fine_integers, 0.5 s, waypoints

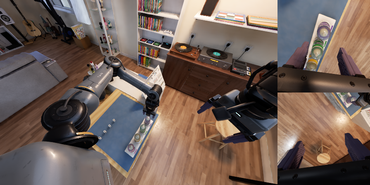R 461 47 1424, 0 0 -100, 0 100 0, 94. L 389 298 1020, 0 0 -100, 66 -75 0, 68. Base. Camera 191 66 1735, 25 53 -81, 91 -42 0
46078,4721,142433,0,31415,-1,9400,38882,29756,102035,29388,11099,-42,6770,0,0,0

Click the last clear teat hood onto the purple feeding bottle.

done
